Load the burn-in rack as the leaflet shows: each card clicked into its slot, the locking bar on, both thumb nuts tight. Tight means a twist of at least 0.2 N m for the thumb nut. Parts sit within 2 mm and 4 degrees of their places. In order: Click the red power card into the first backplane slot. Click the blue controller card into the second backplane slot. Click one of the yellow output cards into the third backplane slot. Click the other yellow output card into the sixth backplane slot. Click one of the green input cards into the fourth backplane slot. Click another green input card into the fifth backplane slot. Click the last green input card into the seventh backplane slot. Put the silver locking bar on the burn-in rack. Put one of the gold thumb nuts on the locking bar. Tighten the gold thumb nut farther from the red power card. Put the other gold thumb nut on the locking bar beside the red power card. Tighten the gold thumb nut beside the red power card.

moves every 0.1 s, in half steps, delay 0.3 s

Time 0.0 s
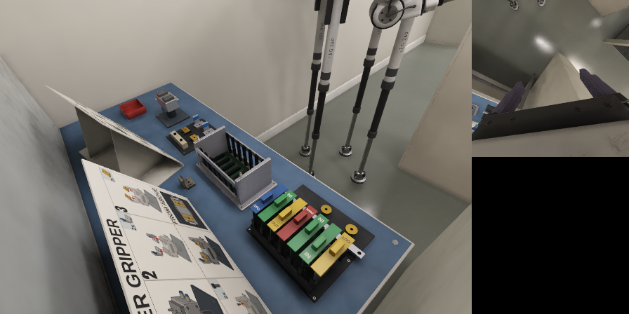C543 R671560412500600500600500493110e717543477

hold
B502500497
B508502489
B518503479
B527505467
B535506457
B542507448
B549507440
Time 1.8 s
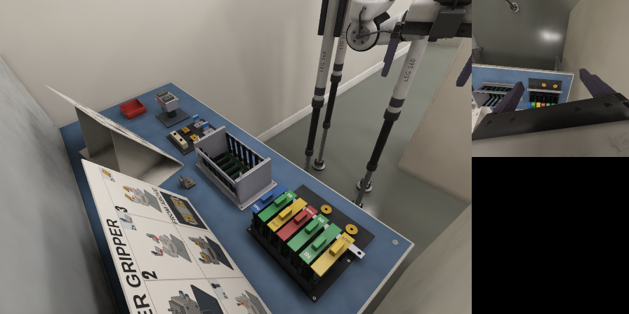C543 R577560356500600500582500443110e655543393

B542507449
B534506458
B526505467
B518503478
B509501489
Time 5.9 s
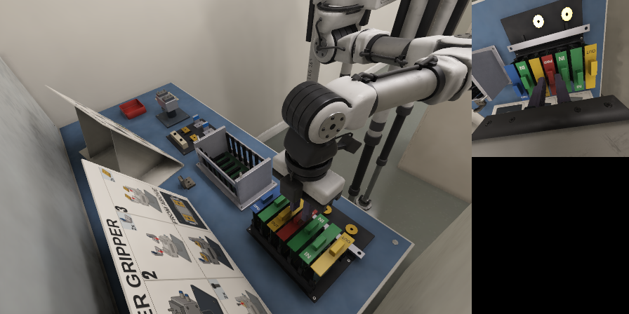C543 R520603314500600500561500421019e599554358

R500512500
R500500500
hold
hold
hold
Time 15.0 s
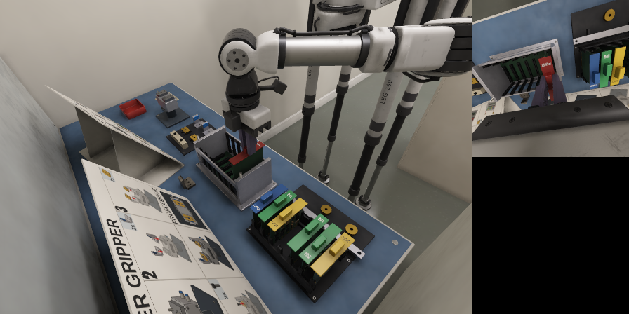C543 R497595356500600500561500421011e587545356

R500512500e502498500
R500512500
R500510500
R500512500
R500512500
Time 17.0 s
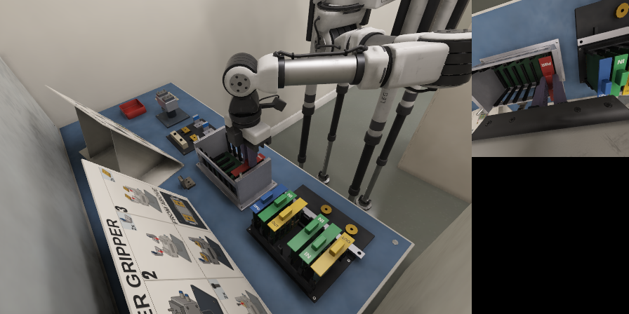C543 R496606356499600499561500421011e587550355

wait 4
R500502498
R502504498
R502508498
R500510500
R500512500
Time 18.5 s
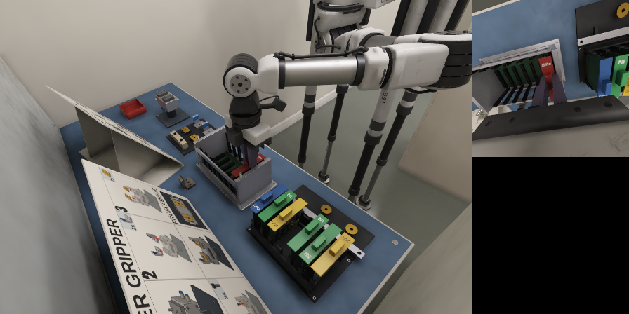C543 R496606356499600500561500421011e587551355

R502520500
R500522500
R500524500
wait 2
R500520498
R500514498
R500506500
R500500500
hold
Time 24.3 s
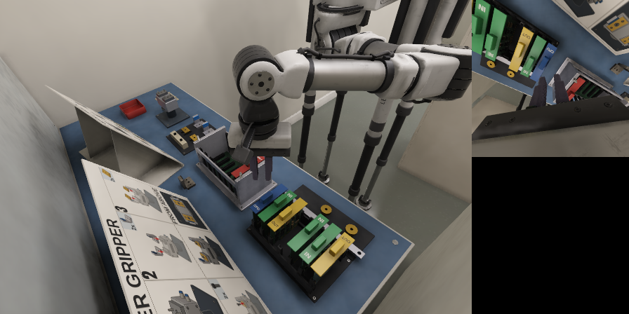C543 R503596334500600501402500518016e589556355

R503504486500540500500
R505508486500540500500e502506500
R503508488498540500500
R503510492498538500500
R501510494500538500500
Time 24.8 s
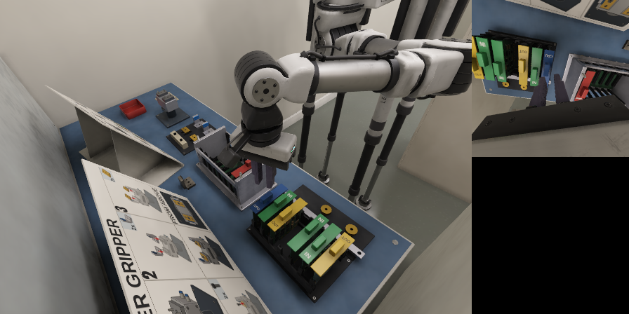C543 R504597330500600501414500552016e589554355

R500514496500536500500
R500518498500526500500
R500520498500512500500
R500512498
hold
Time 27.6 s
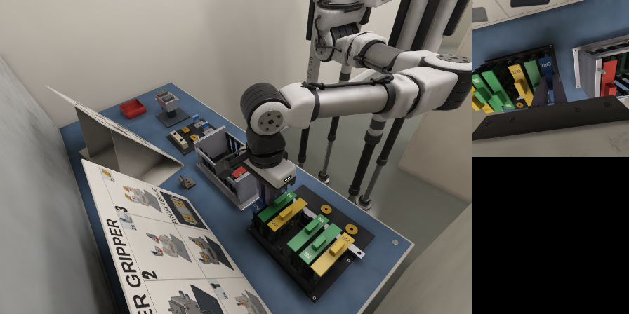C543 R505608328499600500439499579011e591561355

R500472500
R500442502
R498418502e490456503
R498404500
R498406498e483446504
R498416498500496498500e489430511
R498428500500490500500e490430515
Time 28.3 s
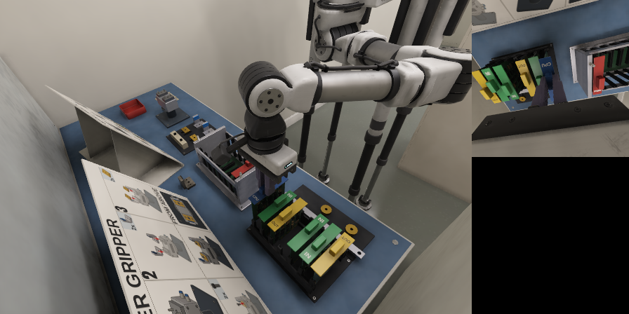C543 R505598328499600500439500579011e590556355

R498452504500476500500
R498472504500466500500
R497484508500462500500e500480504
R497486510500460500500
R499490514500460500500
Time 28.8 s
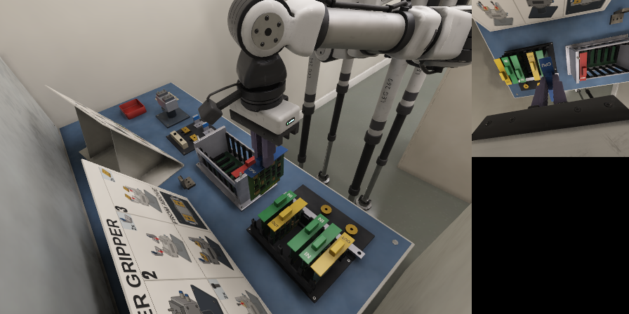C543 R504578328500600500432500573011e587541357

R496494516500462500500
R496496516500462500500e501484506
R494496515500460500500
R494498515500460500500
R494500517500462500500
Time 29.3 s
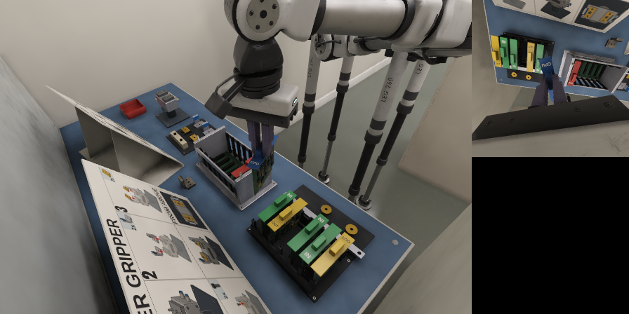C543 R503574331500600500411500545011e587538358

R496500518500462500500
R496498518500460500500
R494498517500460500500
R494500517502462498500
R494502517502462498500
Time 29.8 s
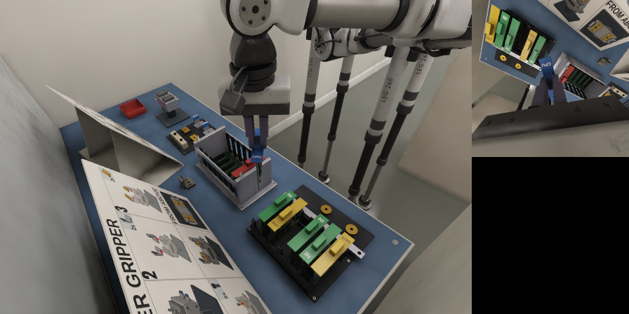C543 R502574335500600500401500511011e587535360

R494502517500460500500
R494500517498460500500
R494498517500462500500e501480510
R494498517500462500500
R494498515500460500500e500494502
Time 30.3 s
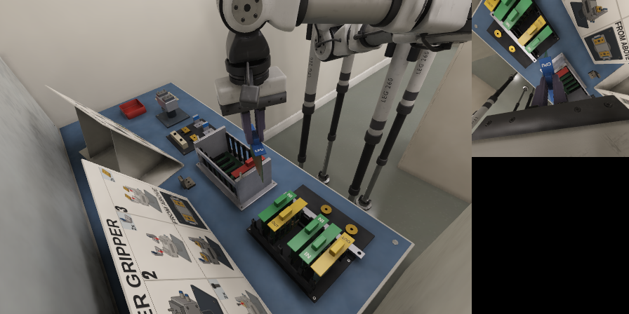C543 R500574340500600500403500475011e587532360

R494500517500460500500
R494500517500462500500
R494500517500462500500e496512496
R494500517500460500500
R494502517502460500500
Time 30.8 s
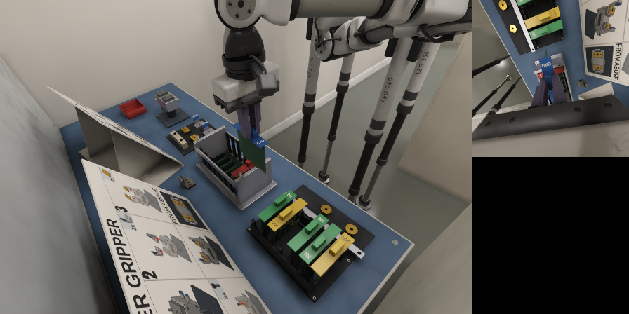C543 R499574345500600500418500442011e586529361

R494500517500460500500
R494500517500462500500e496498500
R494500517500462500500e493516491
R494500517500460500500
R494498517500460500500
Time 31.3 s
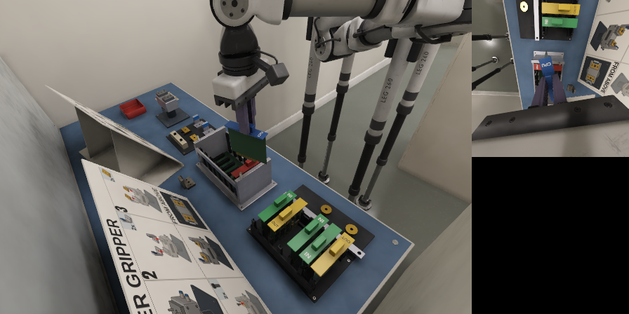C543 R497574349500600500444500417011e585530361

R496498518500462500500
R496500518500462500500e496502500
R496500518500460500500e493514493
R494500517500460500500
R494500517500462500500
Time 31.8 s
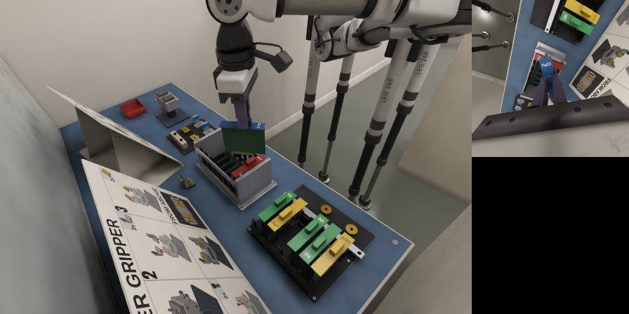C543 R496574354500600500476500403011e584530361

R494500517500462500500
R494504515500460500500
R495508514502460500500e495512493
R497512512502462500500
R497514510500462500500
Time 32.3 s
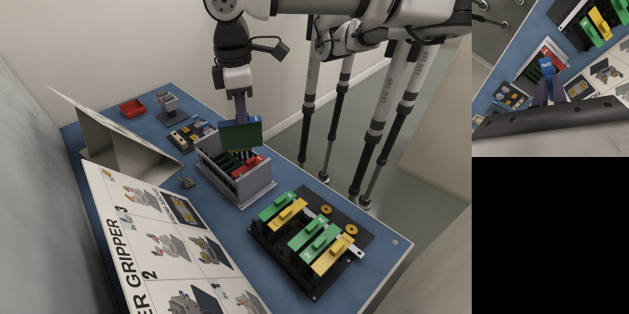C543 R494574358500600500512500401011e583530361

R499514510498460500500
R499518508498462502500e505512494
R498532502498468504500e506536485
R498546498497476506500
R498546498497488506500
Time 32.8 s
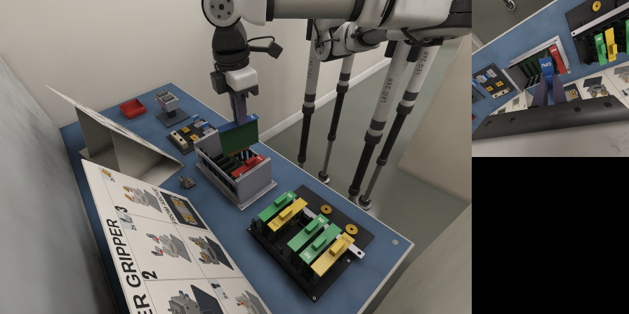C543 R493577362501600500546500411011e583530361

R500534500498496504500
R500518502498500502500
hold
hold
hold
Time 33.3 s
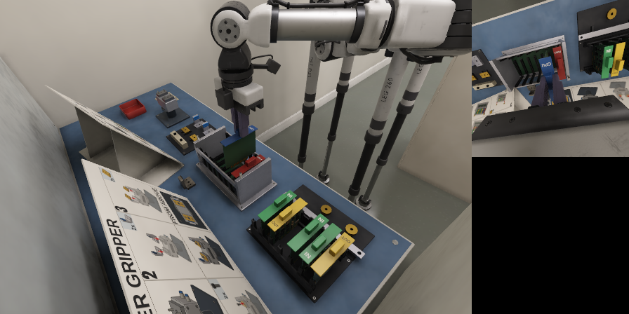C543 R493587362497600498561500421011e585538358

R500502500
R498506500
R498510498502500500500
R498510498
R500510500
R500508500
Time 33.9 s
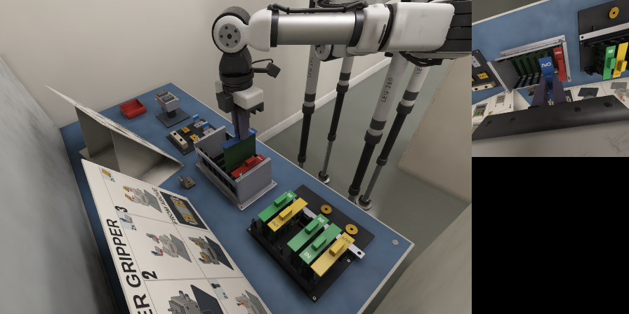C543 R493589362497600497561500421011e585538358

R502506500
R504504502
hold
R502500502500500498500
R500502500
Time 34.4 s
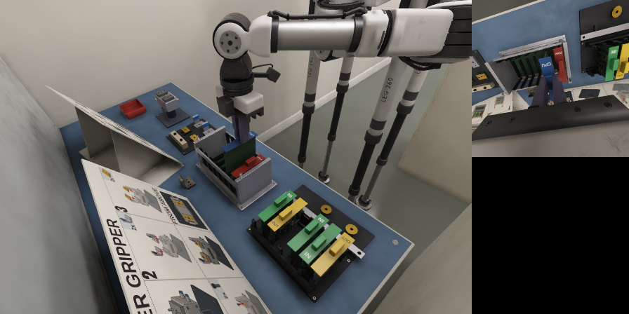C543 R493591362496600498561501421011e585540357

R498504498502500496500
R496506498505500494500
R496508498
R498510498502500496500
R498510496
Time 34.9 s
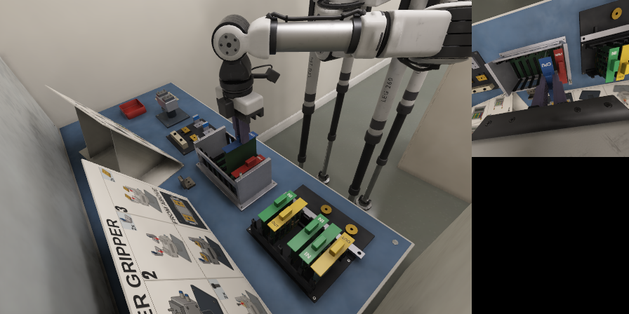C543 R493591362498600499561500421011e584540357

R498510496
R498512498
R500512500
R500512500
R500512500
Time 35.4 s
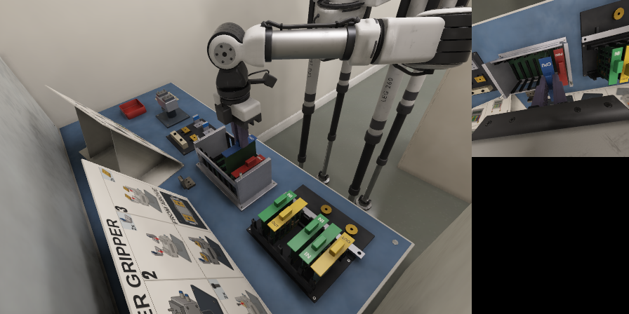C543 R492594361501600501561501421011e582541356

R500512500e500498502
R500512500
R500512498
R500512498
R498512498
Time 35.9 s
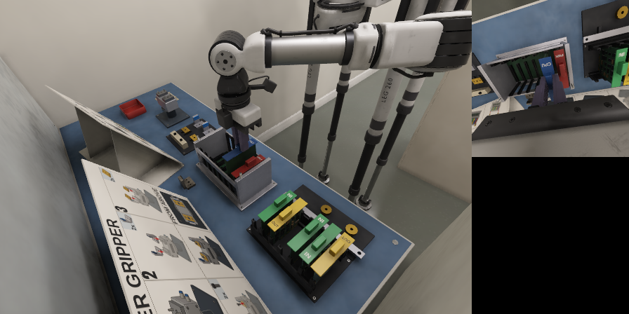C543 R492597361501600501561500421011e582542356

R498512500
R498512500
R498512500
R498512498
R500512498
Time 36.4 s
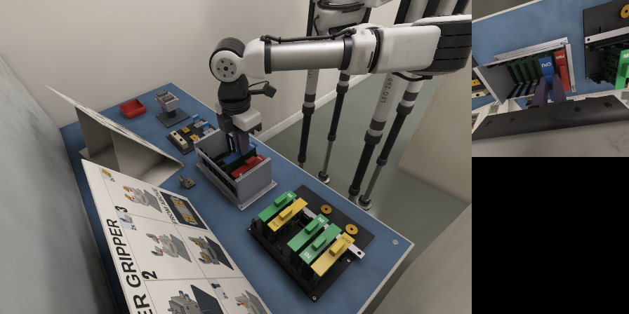C543 R492600361501600501561500421011e582544356

R500512498
R500512498
R500512498
R498510498
hold
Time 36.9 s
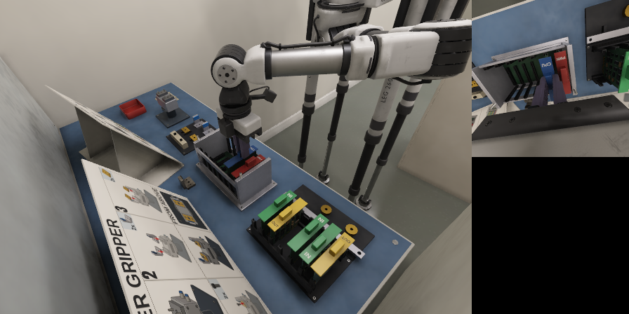C543 R492603361501600501561500421011e582545355

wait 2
R498502498
R498506498
R498508498
R498510498
R498512498
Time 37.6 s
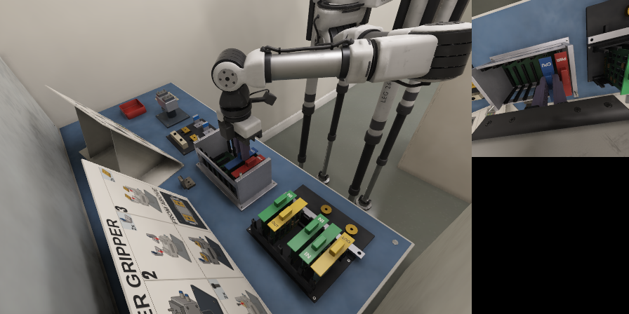C543 R492605361501600501561500421011e582546355

R498514498
R498518498
R498520498
R498520500
R498520500
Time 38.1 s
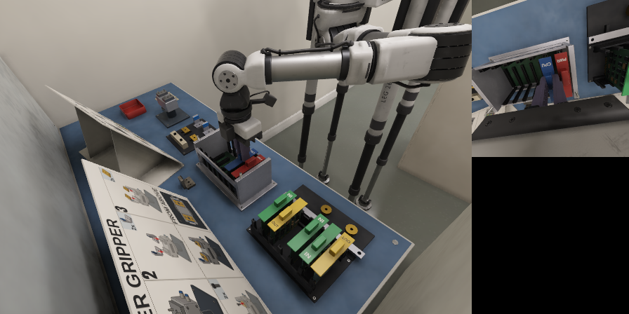C543 R492606361501600501561500421011e582547355

R498518500e498502500
R498520500
R498522498
hold
R498520498
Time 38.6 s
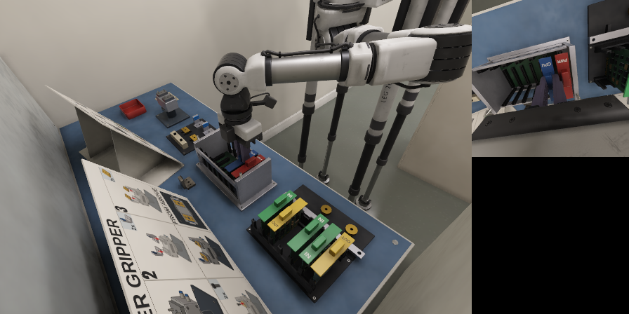C543 R492607361500600500561500421011e582547355

R498514498
R498510498
R498504498
R498500500
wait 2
R500500500500500500500
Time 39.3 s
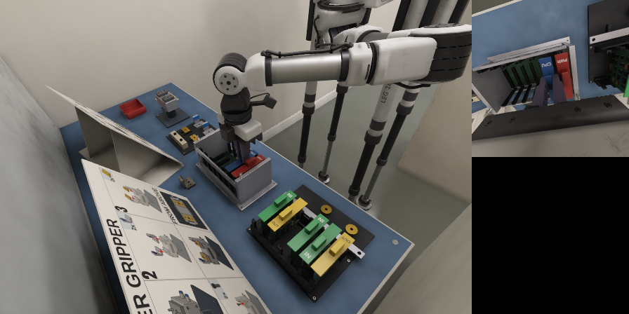C543 R492607361500600500561500421011e582547355

hold
hold
hold
R500500500500500500515
R500500500500500500505
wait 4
R500496498
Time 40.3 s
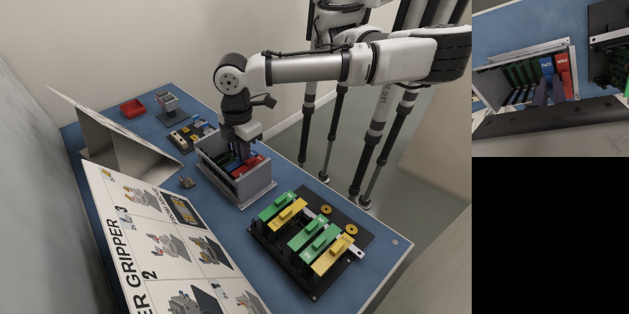C543 R492607361500600500561500421011e582547355

R500484498500500498500
R503466492
R510446481
R522442462
R536464441e535488510
R546490424
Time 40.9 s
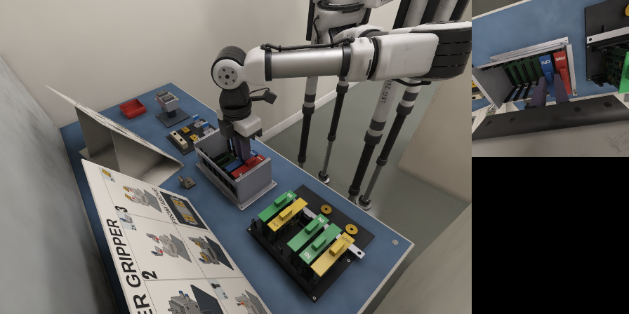C543 R493603360501600501561500421016e582546355

R553500419
R553500419e541510508
R553502417
R551502415e531508507
R551502417500500502500
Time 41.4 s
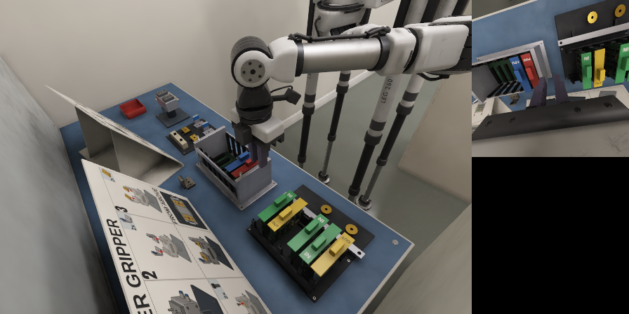C543 R503596343501600501561500421016e591545357

R551500419e522506504
R551502419
R549502417
R551502417e504504500
R551502417
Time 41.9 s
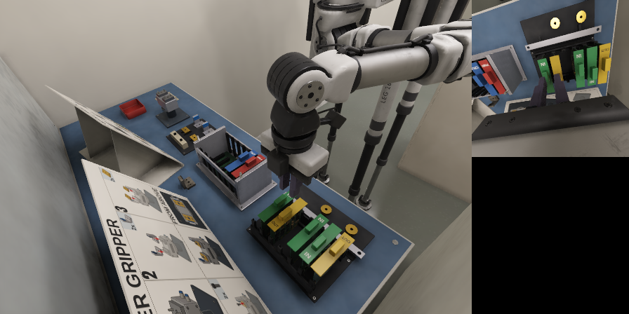C543 R517596322500600501561501421016e598548359

R549512421
R541524434498500500500
R525532458
R510528483
Re502500500
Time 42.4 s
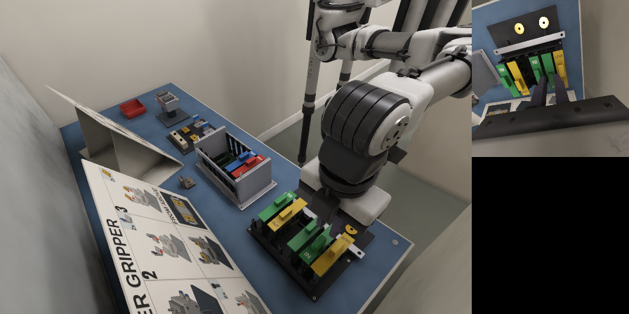C543 R530598301500600501561501421016e599550358

R500504500
hold
hold
R500502500
R502504502
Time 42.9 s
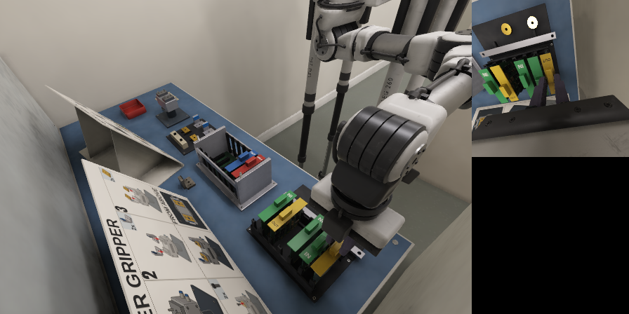C543 R533602297500600500561500421016e599552358

R502508502498500500500
R502508500
R500508500
R500508500
R500512500
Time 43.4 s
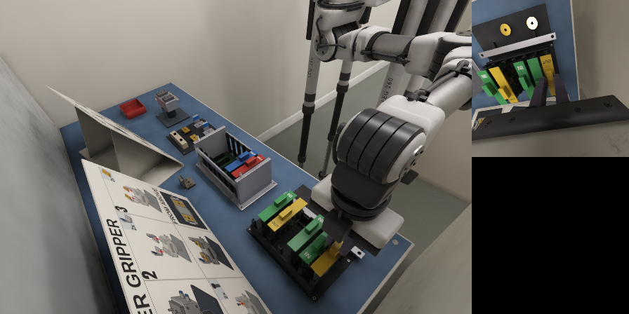C543 R533604297500600500561500421016e599553358

R500512500
R500512500
R500510500
R500508502
R500506502
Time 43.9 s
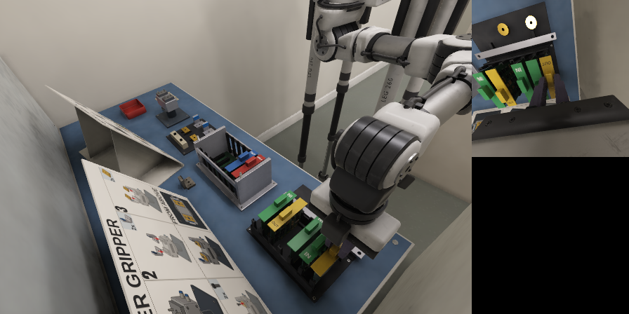C543 R533606297500600499561500421016e600554358

R502504500
hold
hold
hold
R498500500500500500484
